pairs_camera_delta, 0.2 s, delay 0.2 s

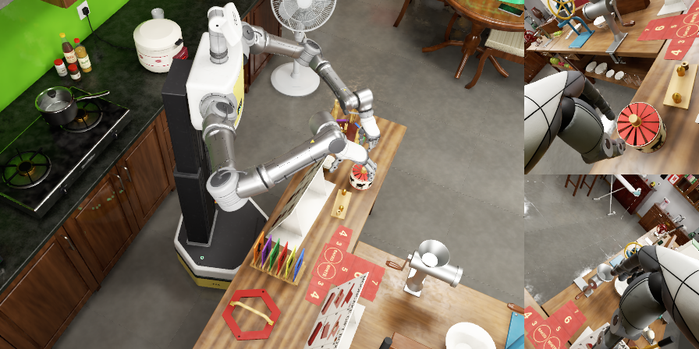R 287 -15 1584, -1 60 80, 99 11 -7, 104, tips 9 -10 133, 25 112 135, 7 113 135, -11 113 131. L 468 -129 2229, -5 61 79, -50 -70 51, 19, tips 15 -26 134, 16 -75 136, 7 -47 80, -11 -44 71. Base. Camera 1898, 1 -60 -80

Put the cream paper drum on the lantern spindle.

R: position x=+0 y=+0 z=+0 | L: position x=+8 y=+78 z=+21 rotation rx=+1.1 ry=+0.2 rz=-3.4 grip=+1 thumb thumb_x=+0 thumb_y=+0 thumb_z=+0 index index_x=+0 index_y=+0 index_z=+0 middle middle_x=+0 middle_y=+0 middle_z=+0 ring ring_x=+0 ring_y=+0 ring_z=+0 | base forward=+0 left=+0 turn_left=+0.0
